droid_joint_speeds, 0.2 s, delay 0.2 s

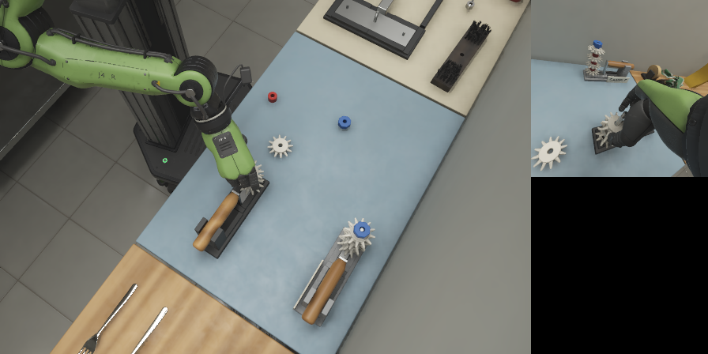R joints -23 36 110 -61 78, 369 -384 107, 14 11 -98, 62 -79 0, 32, tips 15 15 124, 15 79 126, 7 44 74, -10 40 66. Torso joints 936. Base. Camera 515 -679 916, -13 34 -93, 95 32 -1

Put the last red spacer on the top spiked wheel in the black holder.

[-0.12, 0.11, 0.60, -0.43, 0.06, 0.73, 0.001, 0.025, -0.002, 0.005, -0.026, -0.005, 0.000, 0.000, 0.000, 0.000, 0.000, 0.000, -0.001, 0.000, 0.000, 0.00]
